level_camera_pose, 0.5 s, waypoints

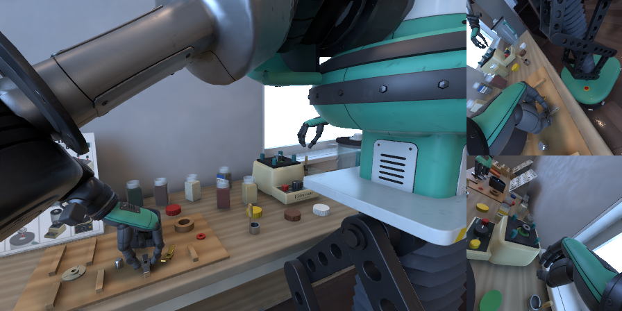R 305 193 942, -26 96 2, -96 -26 6, 10, tips 15 35 124, 21 59 125, 4 60 125, -12 60 122, -27 62 109. L -195 322 412, 0 100 0, -90 0 -43, 8, tips 14 -31 124, 16 -64 125, 6 -44 68, -10 -42 60, -21 -40 54. Base. Camera 343, -1 24 97, 100 3 0
R576548485474596502404474506010t500500500i500500500m500500500r500500500l500500500 L451581353500600500410500457008t500500500i500500500m500500500r500500500l500500500 B500500500

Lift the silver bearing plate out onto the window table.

L451581353500600500410500457014t501505500i499497500m500501505r500501506l500501505
